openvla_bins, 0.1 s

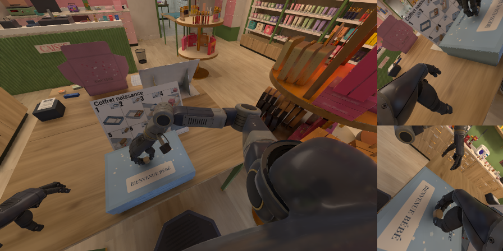R -180 144 529, 0 66 75, -92 29 -25, 18, tips 15 28 124, 24 60 125, 6 61 125, -10 43 56, -22 42 51. L -457 276 423, -1 66 75, -9 75 -65, 91, tips 15 6 124, 24 -100 125, 6 -99 125, -10 -40 66, -22 -39 59. Base. Head -26 49. Camera 615, 0 -66 -75

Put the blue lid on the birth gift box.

128 129 130 128 128 128 9 128 128 128 128 128 128 128 128 128 128 128 128 128 128 128 128 128 128 128 128 128 241 128 128 128 128 128 128 128 128 128 128 128 128 128 128 128 128 128 128 128 128
